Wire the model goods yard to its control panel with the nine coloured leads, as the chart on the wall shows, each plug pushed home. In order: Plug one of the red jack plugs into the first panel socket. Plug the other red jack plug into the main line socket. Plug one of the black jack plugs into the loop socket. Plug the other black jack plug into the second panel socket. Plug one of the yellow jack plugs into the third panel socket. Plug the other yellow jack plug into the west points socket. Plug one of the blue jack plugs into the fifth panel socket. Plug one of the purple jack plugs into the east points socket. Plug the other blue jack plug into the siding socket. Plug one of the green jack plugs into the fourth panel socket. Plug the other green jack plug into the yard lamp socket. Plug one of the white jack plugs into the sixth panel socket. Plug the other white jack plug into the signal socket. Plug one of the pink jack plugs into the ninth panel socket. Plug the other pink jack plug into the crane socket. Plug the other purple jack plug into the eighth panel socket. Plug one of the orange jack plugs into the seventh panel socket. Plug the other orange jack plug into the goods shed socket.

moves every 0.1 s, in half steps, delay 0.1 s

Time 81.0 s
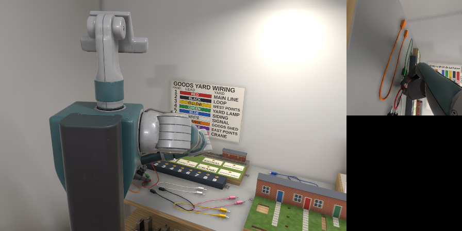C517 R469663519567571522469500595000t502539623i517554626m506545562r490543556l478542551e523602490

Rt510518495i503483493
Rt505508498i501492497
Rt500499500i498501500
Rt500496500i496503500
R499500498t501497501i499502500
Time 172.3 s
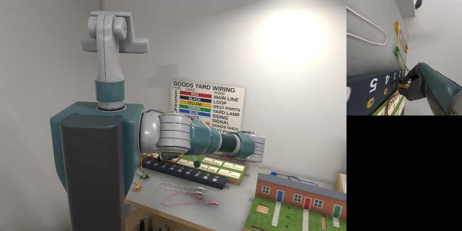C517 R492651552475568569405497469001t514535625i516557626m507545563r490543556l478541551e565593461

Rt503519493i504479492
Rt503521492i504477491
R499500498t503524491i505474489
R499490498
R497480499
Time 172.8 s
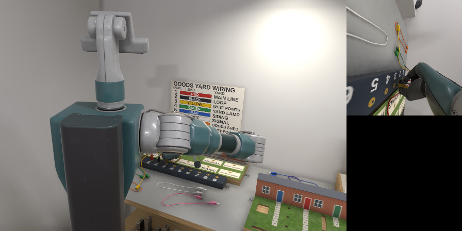C517 R492651551475568569405497469000t515536625i516557627m507545563r490543556l478541551e565593461

R497480497t502518494i503481493
Rt502512496i502486495
hold
hold
Rt502514496i502487495
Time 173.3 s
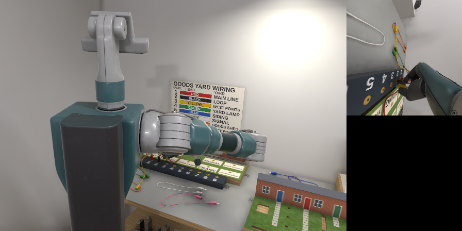C517 R492648551476568569405497469001t515534625i516556626m507545563r490543556l478541551e566592461

hold
hold
R497502499497500508500
R498508501492500514500
R499510503494500511500
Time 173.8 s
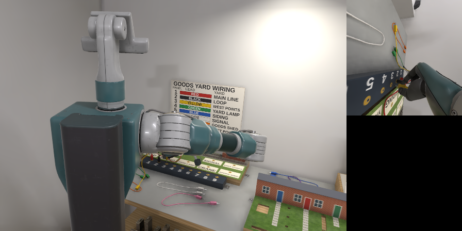C517 R492649551474568568405495469001t515535625i516556626m507545563r490543556l478541551e566592460

R498508501
R497506497
R499504496
R499504498
R499506498
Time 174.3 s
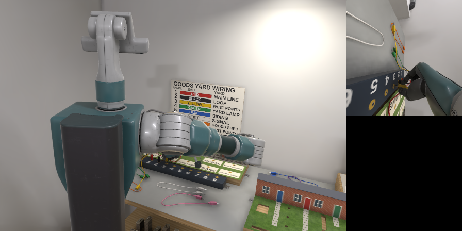C517 R492651552471569566405489469001t515535625i516556626m507545563r490543556l478541551e564595460

Ri503485495
Rt503516495i503483494
Rt503518494i503481493
Rt503520493i503478491
Rt504522492i505476490
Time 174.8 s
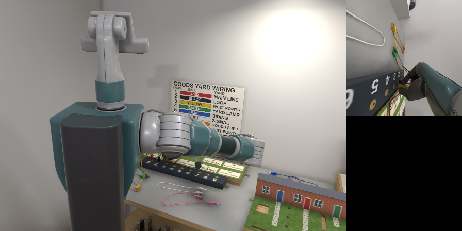C517 R492651552470569566405489469000t514535625i516557626m507545563r490543556l478541551e564596460

Rt504524491i504474489
Rt504521493i502477491
Rt504515495i503484494
R497500499t504513496i502486495
R500506500t504514496e498498505
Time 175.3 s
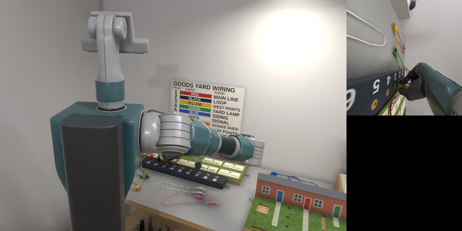C517 R492652551471569566405489469000t514535625i516556627m507545563r490543556l478541551e564596460

R500512500t504515495i502485494
R502516499t504518494i503482493
R500518500t504520493i504480492
R500520500t504522492i504477490
R499522498t505523491i503474489
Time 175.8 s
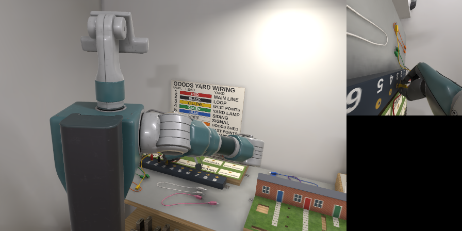C517 R493654552470569566406489469000t514536625i517557627m507545563r490543556l478541551e564596461

R499520498t507525490i500472486
Ri502472487
Rt510525490i504473487
Rt511525490i505473488
hold
hold
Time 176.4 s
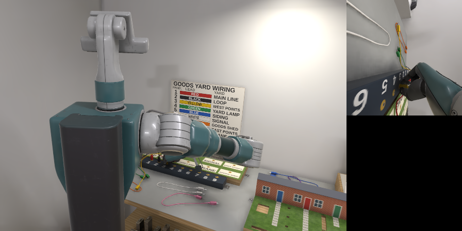C517 R493656552470569566406489469000t512537624i517557627m507545563r490543556l478541551e563597461

R500504500t506513496i502486495
R501500502t499500500i500499500
Rt500499500i500501500
R498500501t500498500i500501500
Rt501497500i500501499
Rt500497500i500501499
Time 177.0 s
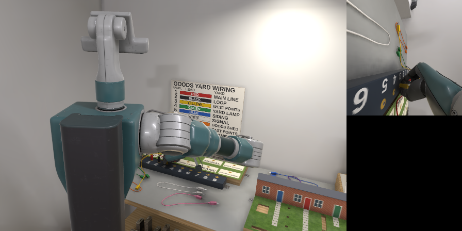C517 R493656552471569566405489469003t511535624i516560627m507545563r490543556l478541551e563597461

Rt501493500i499507498m500499504r500500503l500500502
Rt502493500i498509498r500499504l500499503
Rt503495500i499507499m500499508r500498507l501498506
Rt502498500i499502500
R500496494t502500500i500499501m500501504r499501503l500500503
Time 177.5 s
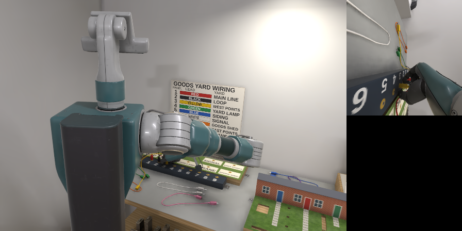C517 R493656552471569566405489469014t513527624i515568625m507543569r490541562l479540556e563597461

R504488488t502500500i500498500m500500502r500500502l500500502
R506476476i500498500m500500502r500500502l500500502
R506460465497500499500r500499503
R501448459490502495500m499500502r500499501
R489438457480504493500r500499501e524440495
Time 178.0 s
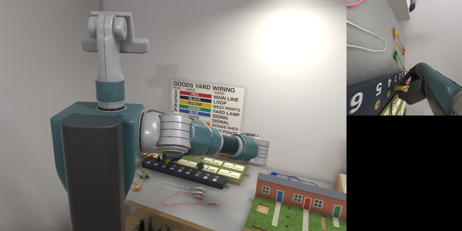C517 R495649546471570565405489470013t515527624i515567625m507543573r490541566l478540559e567594457

R474438461470506490500e513434512
R463444467461510488500
R459460473454512486500
R460476475449514486500
R460488475450514487500
